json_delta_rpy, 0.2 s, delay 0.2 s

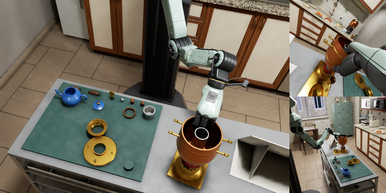R 654 375 232, 16 2 -99, 98 -12 15, 0, tips 20 45 149, 26 62 151, 6 61 149, -16 66 145. Base. Camera 1274 299 1093, -61 -18 -77, -33 94 4

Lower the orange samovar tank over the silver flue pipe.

{"arm": {"position": {"x": -0.3, "y": 0.4, "z": -11.8}}}
